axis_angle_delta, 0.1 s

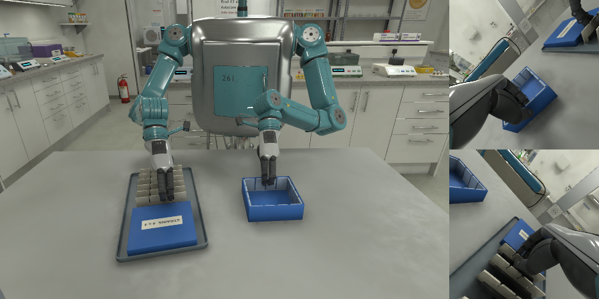R 582 -159 44, 8 3 -100, 94 32 9, 11, tips 15 34 124, 21 60 125, 4 60 125. L 484 93 39, 9 1 -100, -99 -12 -9, 2, tips 15 -37 124, 20 -54 125, 4 -54 125. Base. Camera 1146 47 438, -90 -9 -42, -10 99 0

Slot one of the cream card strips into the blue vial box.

right position: 0.0 0.0 -0.5; rotation: -0.61 -0.73 0.31 0.1; gripper: 1.1; thumb: 0.0 0.0 0.0; index: 0.0 0.0 0.0; middle: 0.0 0.0 0.1
left position: -0.8 -0.5 0.0; rotation: -0.02 0.99 -0.16 0.3; gripper: 0.0; thumb: 0.0 -1.5 -0.6; index: 0.0 1.0 -0.4; middle: 0.0 0.5 -0.2
base: 0.0 0.0 0.0
